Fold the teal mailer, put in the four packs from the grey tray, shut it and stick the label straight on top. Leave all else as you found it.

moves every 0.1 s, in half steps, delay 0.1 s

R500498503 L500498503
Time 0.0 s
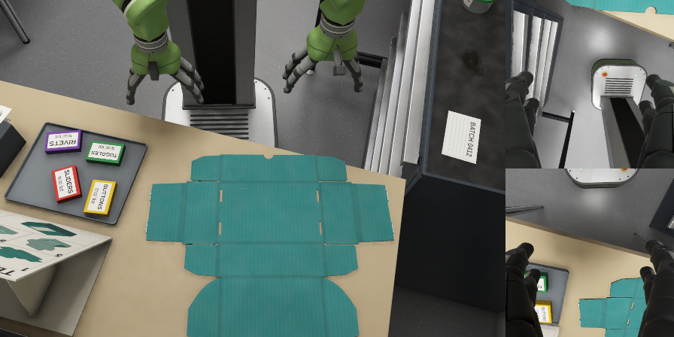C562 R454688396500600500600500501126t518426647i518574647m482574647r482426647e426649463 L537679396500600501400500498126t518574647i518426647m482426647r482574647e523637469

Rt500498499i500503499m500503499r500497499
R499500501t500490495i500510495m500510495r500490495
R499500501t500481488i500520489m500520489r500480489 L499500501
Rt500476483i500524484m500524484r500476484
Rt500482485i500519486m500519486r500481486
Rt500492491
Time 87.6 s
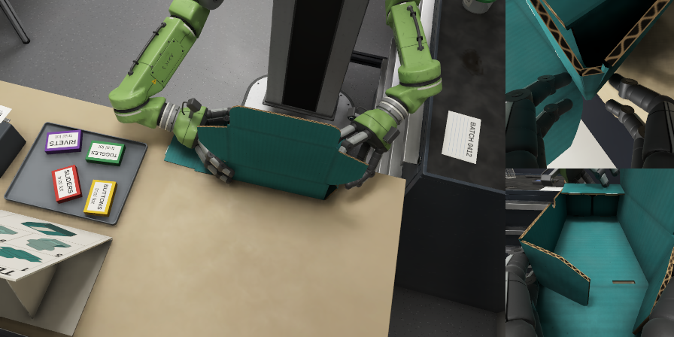C562 R494705374593526474474496403126t518432648i518587638m482585640r482430648e474660451 L544695351435538434561578485043t518530647i518471646m482471647r482529647e589669469

L490498502496502484500
R501500501 L489498503496500484500
L489500503494500477500
L490500504493500470500t501497500i500500501
L490502504493500468500
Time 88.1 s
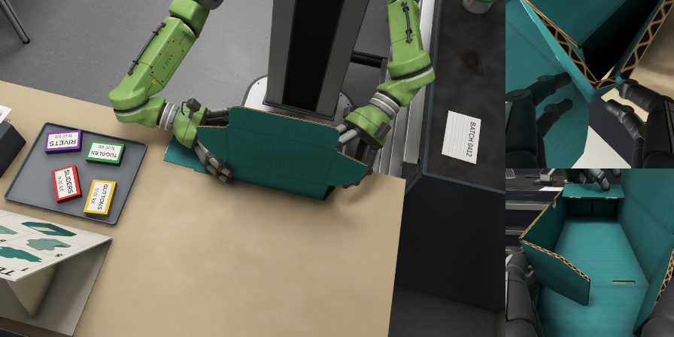C562 R494705374593526474474496404126t518432648i518587638m482585640r482430648e474660451 L542695351442546433574564481043t518530647i518471646m482471647r482529647e591668468

L490502504493500468500
L489502506491500466500i500501500
L489504506491500466500
L490506504493500468500
L490508504493500468500
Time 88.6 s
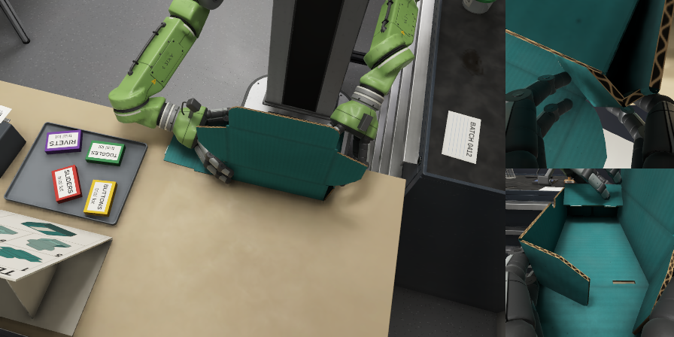C562 R494706374593526474474496403126t518432648i518587638m482585640r482430648e474660451 L540696351458557429590537476043t519529647i518470647m482471647r482529647e594667468

L492508506491500469500t499498499
L492510506491500466500
L493512504491500466500i500502499
Rm500491504 L494510503491498469500
L497510503496498479500i500504499
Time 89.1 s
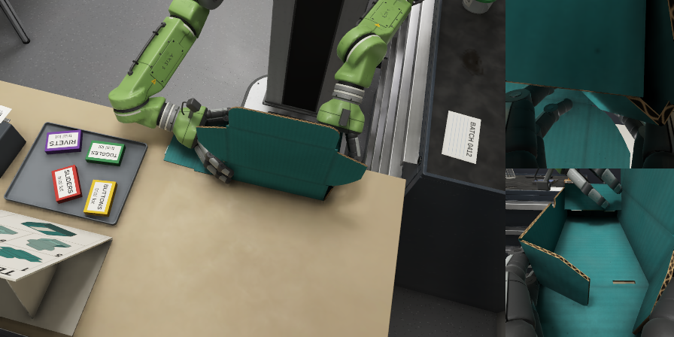C562 R494706374593526474474496403126t518432648i518588638m482585640r482430648e474660451 L538697352475560424596507475046t518529647i518468647m482471647r482530647e595667464

Li500503500m500502500r500498500
Lt500494499i500507499m500507499r500491498
Lt500491498i500513498m500512497r500486497
L504512501t500486496i500519496m500517495r500480494
L508514500t500478492i500533489m500525489r500468488
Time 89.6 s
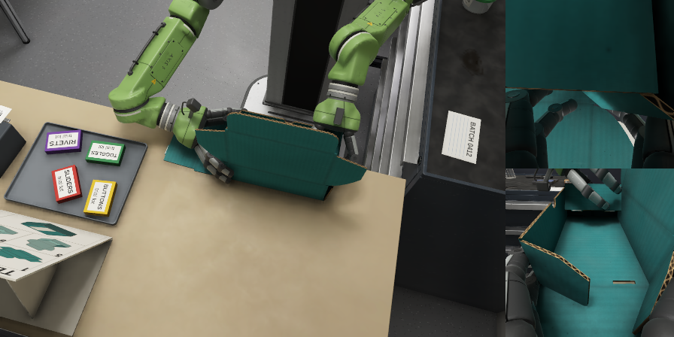C562 R494706374593526474474496403126t518432648i518588638m482585640r482430648e474660450 L538697352479560423597502475046t518529646i518467646m482479645r482529647e594667462

L513516496500502497500t500471488i500544482m500529485r500459481
L510516496i500546480m500521489r500462482
L506514500t500481492i500536484m500512495r500471486
L504510501t501486494i500515493m500517491r500478490
hold
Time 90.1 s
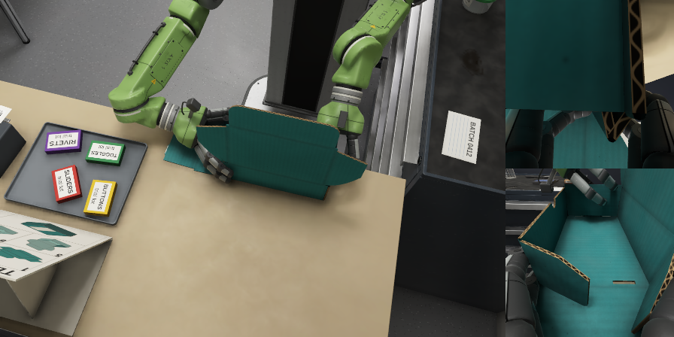C562 R494706374593526474474496403126t518432648i518589637m482585640r482430648e474660450 L539698351479560423597501474009t518515642i518490640m482496638r482514642e594667463

L506512500i500516493m500518490
L507512499t500487494i500517492m500518489r500479490
L507514499
L510514498t500488495m500519488r500480491
L510514498
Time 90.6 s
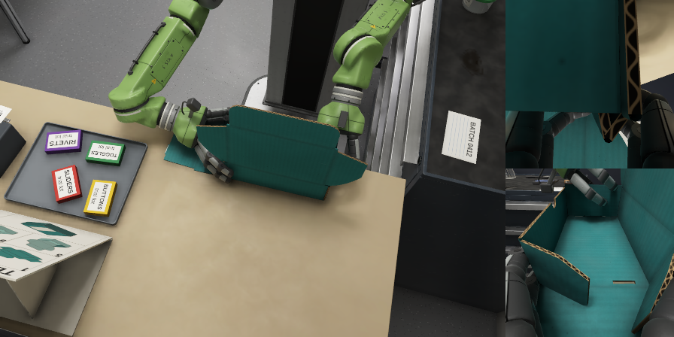C562 R494705374593526474474496403126t518432648i518589637m482585640r482430648e474660451 L540698351479559422597501474009t518514642i518489641m482495638r482513642e594667463

L510514498i500518491m500520487
hold
Ri500492504 Lm500521487r500481492
Rr501513503 Lt500489495m500521486
Rr501513503
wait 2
L507512499i500518490m500522485r500482492
L506510500t500490496
Lr500482493
Rt499502501r501512504 L506516500m500522484
Rr501512504 L506522500
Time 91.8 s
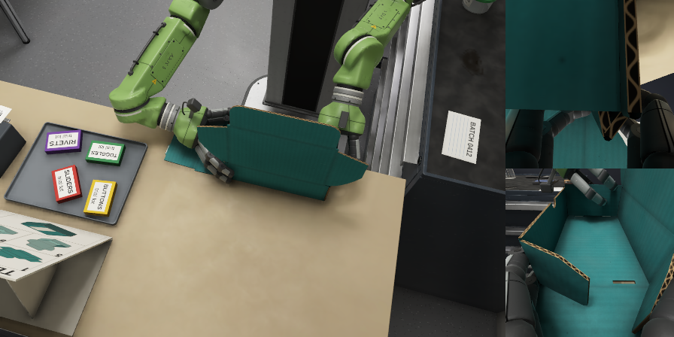C562 R495706374593526474474496403126t518432648i518588637m482585640r482430648e474661451 L540698350479560423597501474009t518514643i518490641m482495638r482513643e594667463

L506528500i500517491r500482493
Rt500502501r501513503 L507534499504500499500
Lt501486493i500517492m500512495r500476487
Ri500493504 Lm500513495
hold
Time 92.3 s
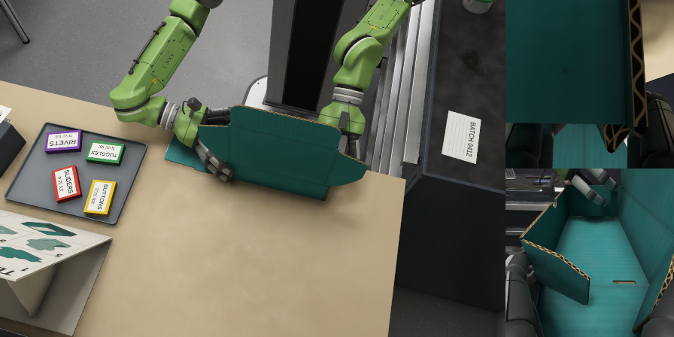C562 R495705374593526474474496403126t518432648i518588637m482585640r482431648e474660450 L540699350479559422597501474008t518514642i518490640m482495638r482513642e594667463

hold
L504520501t500490496i500513494m500511495r500483492
Ri500492504 L503512503t500497499i500505499m500504499r500494498
L501510504t500501500i500501500m500501500r500499500
L500510503t500500499r500499500
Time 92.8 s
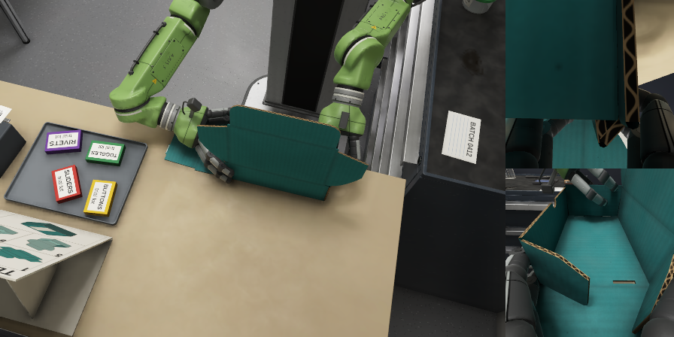C562 R495706374593526474474496403126t518431648i518588637m482585640r482430648e474661451 L540699350479560422597501474008t518513642i518489641m482494638r482513642e594667463

Lt500499499i500501499m500501500
L500508503
L500512503
L500516503t500497500
L500518500i500502499m500502499r500496498
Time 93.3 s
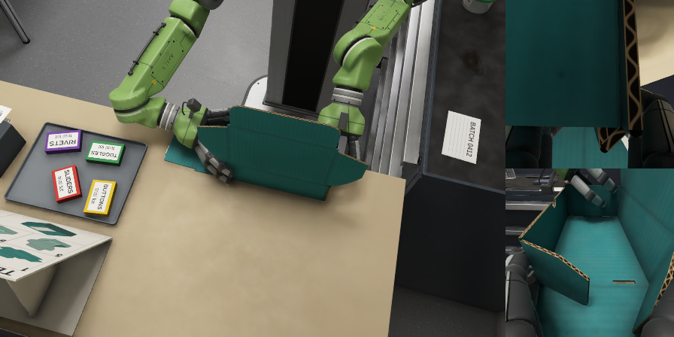C562 R494706374593526474474496403126t518431648i518588637m482585640r482430648e474660450 L540700350479560423597500474010t518515642i518489641m482493639r482515643e594667463

L500520500r500495498
L501516501t501496498
Lr500495498
Lt501496498i500502500m500504499r500494498
Lt500495498
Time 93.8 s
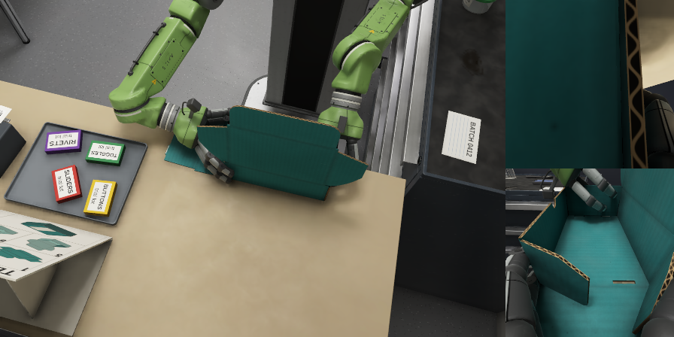C562 R494706374593526474474496403126t518431648i518588637m482585640r482430648e474660450 L540702350479560423597501474009t518515642i518489640m482492639r482514642e594668463

Lm500504498r500493498
Lm500505498
Lt500502502i500496504m500495505r500500502
Lt500493499i500509499m500508500r500487497
Lt500483493i500524488m500522490r500473487
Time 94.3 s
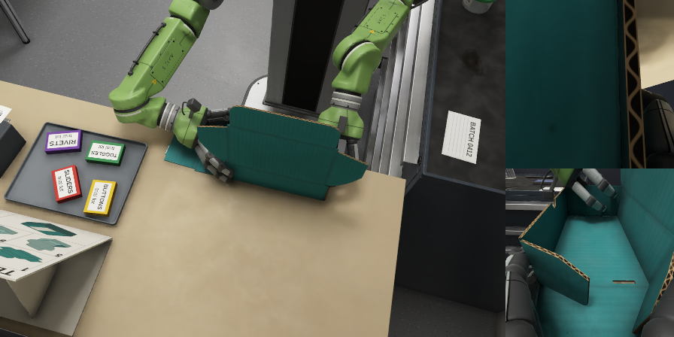C562 R494706374593526474474496403126t518431648i518588637m482585640r482430648e474660450 L540702350479560423597500474010t518515643i518489642m482492640r482514643e594668463

Rt501502501 Lt500480490i500530483m500528483r500469483
Li500524485
Ri500494504 L501500501
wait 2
Ri500493504 L504502501t500488495i500517491m500520489r500479490
Lt500491496i500513493m500517491r500482492
Lt500489495i500516491m500519489r500480490
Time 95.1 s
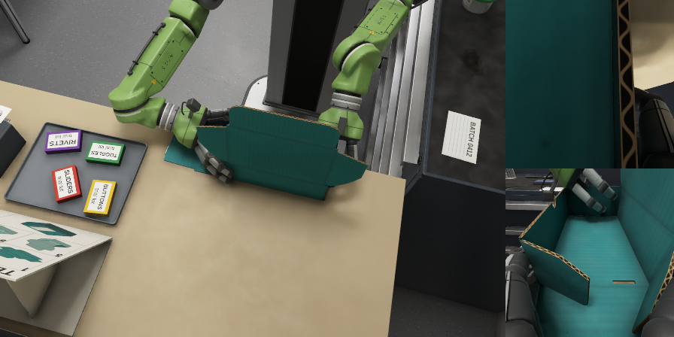C562 R494706374593526474474496403126t519430648i518588637m482585640r482430648e474660451 L540703350479561423597501474003t518512643i518493642m482493642r482512643e594668463

Lt500486494i500519489m500523486r500477488
Lt500484492i500523486m500526483r500473485
R500498500 L501502499t501483491i500524485m500527482r500472484
R496498490 L498502490
R491498477 L496502479
R491500472 L493502473
R491500472t499503500 L491502472
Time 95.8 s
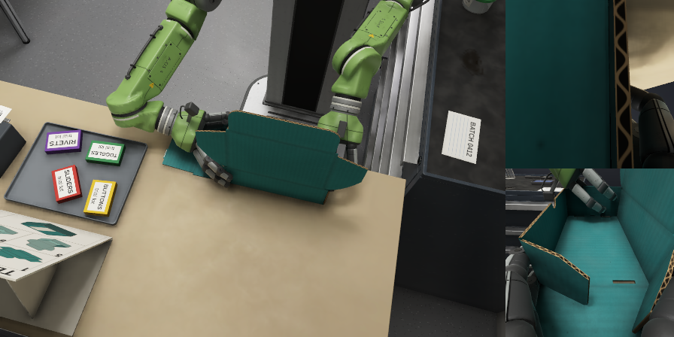C562 R493705370593526475475496403126t519431648i518588638m482585640r482430648e471659446 L539703346479561423597500474003t519512643i518493642m482493642r482512643e592668460

R493500473 L494500472t500484492m500528481
R496500476 L496500476
R500500486t500501501 L500500486
L501500496
Rt500502501i500494503m500492504
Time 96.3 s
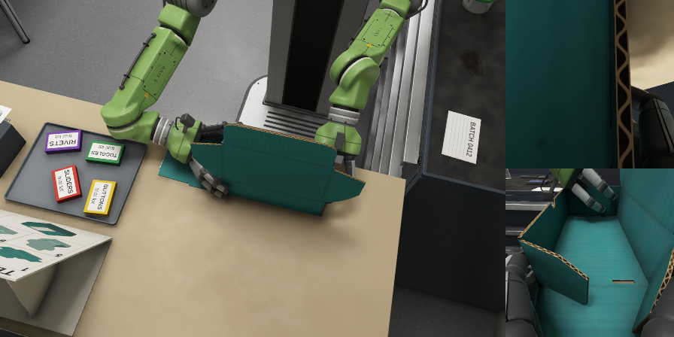C562 R492706365593526474474497403126t518430648i518587638m482584640r482429647e469657441 L538703341479561423597500474003t519512643i518493642m482493642r482512643e589669456

R500500500m500493504 L500500500t500486494i500521488m500525484r500476487
Lt500484492i500524485m500528480r500472484
Lt500486493i500522487m500525483r500475486
L500504500499500501500t500489495i500518490m500522487r500479490
L500508500496500501500t500491496i500515492m500519489r500482492
L500512500496500501500t500492497i500513493m500517490r500484493
